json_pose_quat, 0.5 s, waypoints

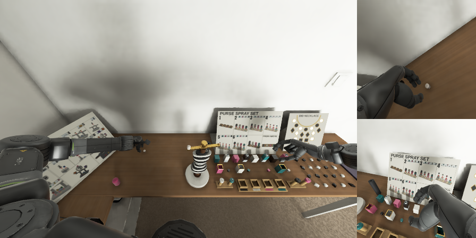R 530 -386 963, -14 56 -82, 97 24 0, 41, tips 14 19 124, 24 75 125, 6 74 125, -10 41 66, -22 40 59. L 455 389 821, 0 0 -100, -94 -34 0, 23, tips 15 -28 124, 24 -66 126, 7 -66 126, -10 -40 66, -21 -39 60. Base. Head 15 42. Camera 73 22 1495, 72 20 -66, 26 -97 0
{"right": {"position": [0.530, -0.386, 0.963], "rotation": [0.237, -0.590, -0.750, -0.185], "gripper": 0.041, "thumb": [0.014, 0.019, 0.124], "index": [0.024, 0.075, 0.125], "middle": [0.006, 0.074, 0.125], "ring": [-0.010, 0.041, 0.066], "little": [-0.022, 0.040, 0.059]}, "left": {"position": [0.455, 0.389, 0.821], "rotation": [0.001, 0.819, -0.574, -0.001], "gripper": 0.023, "thumb": [0.015, -0.028, 0.124], "index": [0.024, -0.066, 0.126], "middle": [0.007, -0.066, 0.126], "ring": [-0.010, -0.040, 0.066], "little": [-0.021, -0.039, 0.060]}, "base": [0.000, 0.000, 0.000], "head": [0.264, 0.724]}

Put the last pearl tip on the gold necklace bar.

{"right": {"position": [0.530, -0.386, 0.964], "middle": [0.006, 0.075, 0.125], "ring": [-0.010, 0.041, 0.065], "little": [-0.021, 0.039, 0.059]}, "left": {"position": [0.473, 0.380, 0.773], "gripper": 0.022, "thumb": [0.016, -0.028, 0.124], "middle": [0.007, -0.065, 0.126], "ring": [-0.010, -0.041, 0.065]}, "head": [0.266, 0.724]}
